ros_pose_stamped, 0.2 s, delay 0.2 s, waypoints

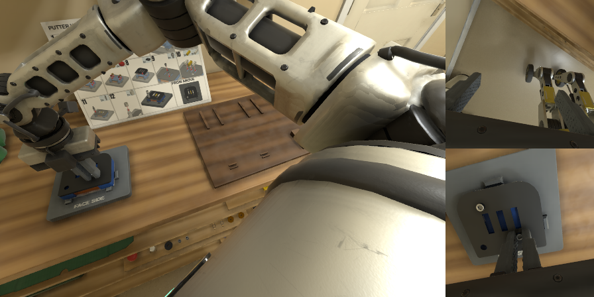R 476 18 56, 0 0 -100, -38 -92 0, 9. L 310 342 224, 0 0 -100, -7 -100 0, 110. Base. Head -44 51. Camera 95 -52 430, 46 -43 -78, -69 -72 0
right_pose: {position: {x: 0.4762, y: 0.0185, z: 0.0556}, orientation: {x: -0.981, y: 0.194, z: 0.003, w: 0.002}}
right_gripper: {position: 0.0086}
left_pose: {position: {x: 0.3100, y: 0.3418, z: 0.2240}, orientation: {x: -0.999, y: 0.034, z: 0.001, w: 0.001}}
left_gripper: {position: 0.1100}
base: {forward: 0.0000, left: 0.0000, turn_left: 0.000}
head: {pan: -0.762, tilt: 0.890}

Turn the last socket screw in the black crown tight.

right_pose: {position: {x: 0.4768, y: 0.0187, z: 0.0553}, orientation: {x: -0.901, y: 0.433, z: -0.002, w: 0.000}}
right_gripper: {position: 0.0000}
left_pose: {position: {x: 0.3104, y: 0.3415, z: 0.2238}, orientation: {x: -0.999, y: 0.034, z: 0.001, w: 0.001}}
head: {pan: -0.759, tilt: 0.889}
